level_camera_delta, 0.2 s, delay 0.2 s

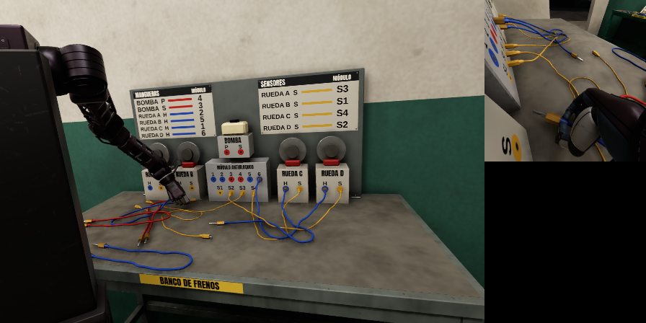R -254 406 1077, 34 84 42, 42 27 -87, 1, tips 14 29 90, 16 46 91, 5 38 53, -9 36 47, -18 35 43. Base. Camera 423, -2 22 97, 100 7 0

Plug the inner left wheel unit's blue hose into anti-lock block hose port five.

R530493473495507497499t500505497i501494497m500500500r500500500l500500500
